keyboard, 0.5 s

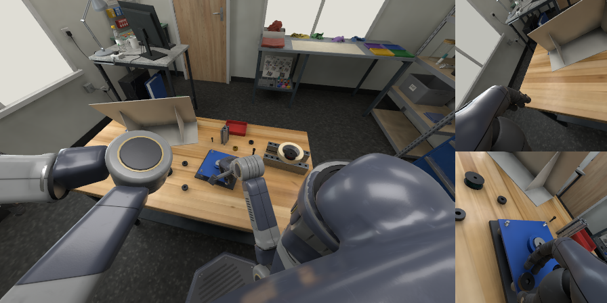R -2 572 344, -1 100 -1, -42 1 91, 33, tips 14 22 125, 24 70 126, 7 71 126, -10 41 65, -22 40 58. L -454 318 164, 0 100 0, 50 0 -86, 96, tips 15 12 123, 21 -106 124, 4 -106 125, -13 -107 122, -28 -104 102. Base. Head -30 50. Camera 1438, 0 76 65, 100 0 0

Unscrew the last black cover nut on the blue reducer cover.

R> d2 e57 x1 ring 0 -1 1 little 0 -1 2
